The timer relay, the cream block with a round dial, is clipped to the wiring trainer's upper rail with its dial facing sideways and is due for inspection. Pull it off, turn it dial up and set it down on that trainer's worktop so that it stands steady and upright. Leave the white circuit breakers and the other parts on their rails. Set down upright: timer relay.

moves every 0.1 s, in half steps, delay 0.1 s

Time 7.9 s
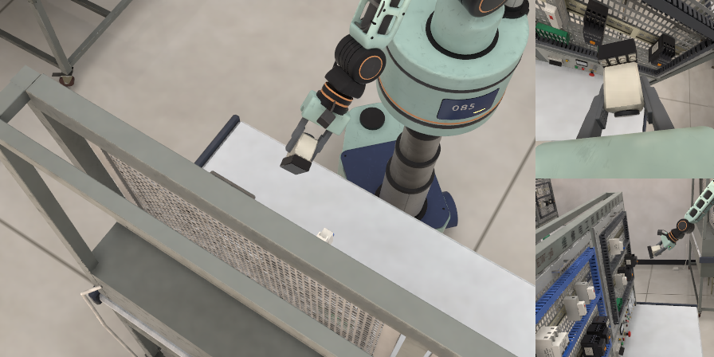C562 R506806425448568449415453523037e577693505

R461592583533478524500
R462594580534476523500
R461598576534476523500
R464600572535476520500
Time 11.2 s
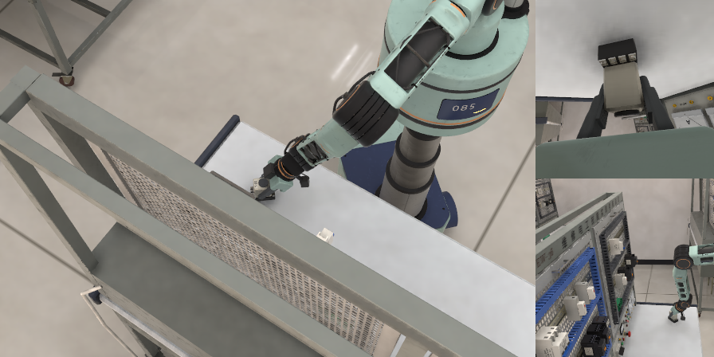C562 R482938473442582495509500400037e544802449

R500504500498500501540
R500504500498500501540
R498502501500502500535
hold
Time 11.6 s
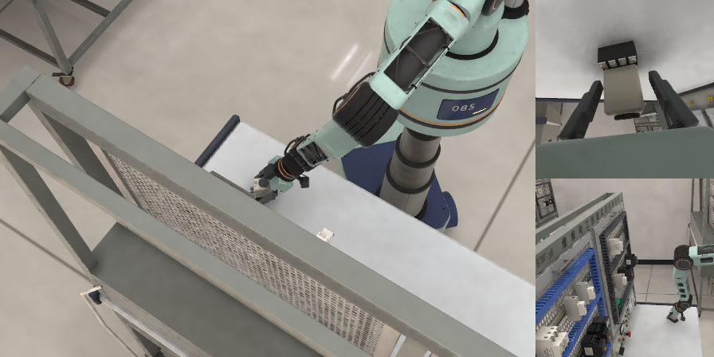C562 R482938473442581495509500400077e544803449

R501498502500500500500
hold
R506484501
R511468502
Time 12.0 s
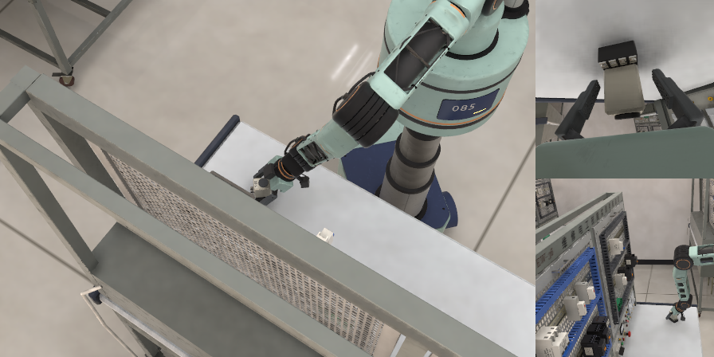C562 R482938473442581495509500400080e544803449

R520442501
R528422503
R534402504e521408477
R538394503
